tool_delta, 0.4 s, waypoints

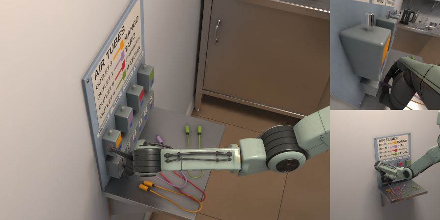R -95 1225 795, -42 91 0, 38 17 91, 0, tips 20 42 128, 25 67 131, 8 54 76, -14 52 67. Camera 1291, 1 77 64, 100 -1 0

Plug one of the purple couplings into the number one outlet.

R511499503500500500500t505522487i505479485m500500500r500500500
